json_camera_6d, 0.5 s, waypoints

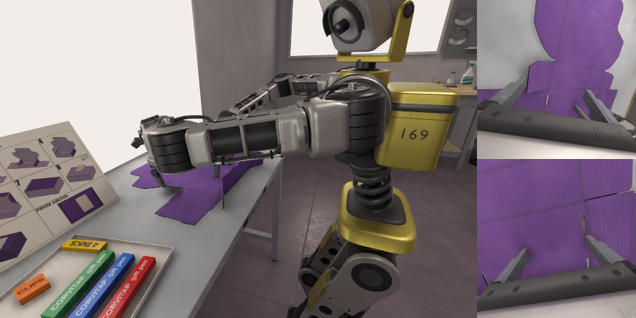R -62 39 974, -11 88 45, 39 -38 84, 109. L -231 43 825, 4 63 78, 40 -72 56, 110. Base. Camera 438, -3 -92 -40
{"right": {"position": [-0.062, 0.039, 0.974], "rotation": [-0.915, -0.269, 0.300, 0.387, -0.381, 0.840], "gripper": 0.109}, "left": {"position": [-0.231, 0.043, 0.825], "rotation": [-0.917, -0.290, 0.275, 0.398, -0.724, 0.563], "gripper": 0.110}, "base": [0.000, 0.000, 0.000]}

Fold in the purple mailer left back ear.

{"right": {"position": [-0.057, 0.056, 0.981], "rotation": [-0.923, -0.247, 0.295, 0.373, -0.381, 0.846], "gripper": 0.110}, "left": {"position": [-0.234, 0.075, 0.832], "rotation": [-0.920, -0.290, 0.262, 0.386, -0.780, 0.492], "gripper": 0.108}, "base": [0.000, 0.000, -0.001]}
